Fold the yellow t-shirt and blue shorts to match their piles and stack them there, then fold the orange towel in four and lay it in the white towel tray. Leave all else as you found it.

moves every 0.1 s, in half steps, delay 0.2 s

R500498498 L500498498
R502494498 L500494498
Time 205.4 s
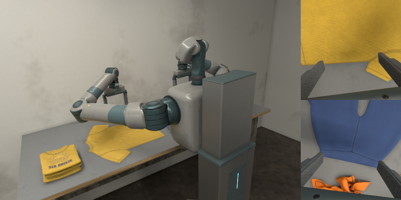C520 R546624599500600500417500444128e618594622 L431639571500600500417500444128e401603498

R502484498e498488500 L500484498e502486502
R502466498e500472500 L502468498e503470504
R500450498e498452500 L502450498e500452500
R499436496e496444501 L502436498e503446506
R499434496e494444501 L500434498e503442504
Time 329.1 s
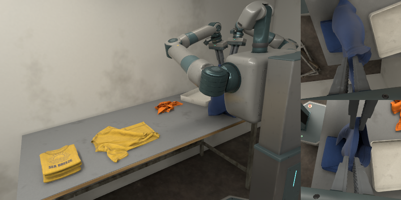C520 R637581626474595484449500586012e722557605 L617581615527595516449500586011e530539560

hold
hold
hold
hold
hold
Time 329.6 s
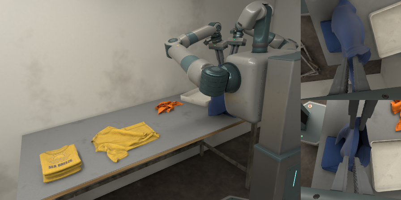C520 R637581626474595484449500586012e722557605 L617581615527595516449500586011e530539560

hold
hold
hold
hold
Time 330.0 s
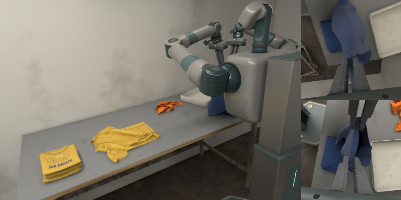C520 R637581626474595484449500586012e722557605 L617581615527595516449500586011e530539560

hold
R497496496 L495496495
R485490492 L484490490
R472482486 L470482486e479490491
R457474480 L457474480e468482484
R446470477 L446468477498500500500e461484481
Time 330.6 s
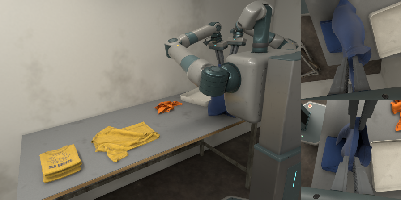C520 R636580625473595484449500586012e721556606 L616581615527595516449499586011e528538560

R440468474 L440466472
R436466473e452468519 L433466471
R429466469500500502500e450460517 L429466469
R423466468e442458518 L425466468
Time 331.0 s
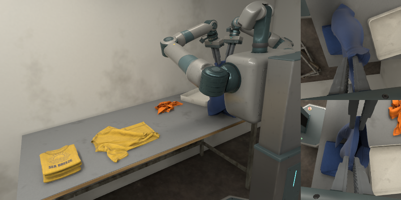C520 R627576622474595484449500586012e713552610 L608576611527595516449500586011e520535556

R418466465e436462519 L418466465
R414468463 L414468463
R412470462 L410470464
R412472462 L410474464500502500500
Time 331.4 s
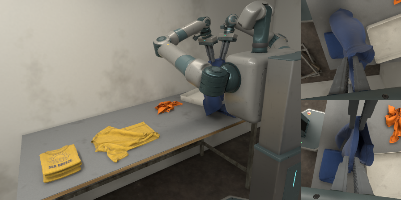C520 R614570617473595484449500586012e703545612 L595571606527595516449500586011e509534550

R410476462500502500500 L410478462
R410478462 L410480460
R410482462 L412482460e437502450
R412486462 L412486462
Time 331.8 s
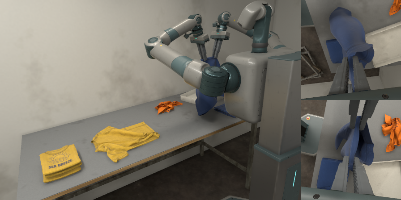C520 R599566611474595484450500586012e690541615 L580567601527595516450500586011e497535542

R416490463 L416488463
R420492465 L418492465
R425494466e431482499 L423496466
R429496469 L427498470
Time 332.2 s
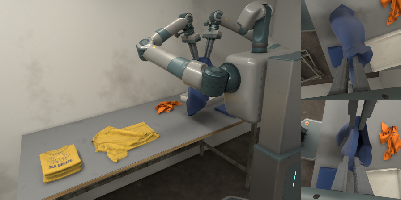C520 R585564605474595484450500587012e677537616 L566565595527595516450500586011e487535533

R435498471 L434498473
R440500474 L440500474
R448502477 L448500477
R457502480 L455500480500502502514
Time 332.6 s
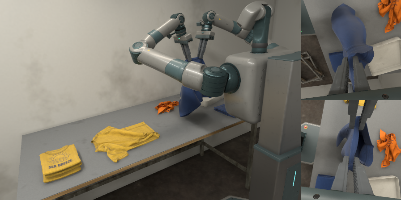C520 R573564600474595484450500587012e666535616 L553564590527595516450500587011e480538526

R472502486 L470498484
L482492488500500502526
R497498496 L488482489500500500500
L486474488e494486487
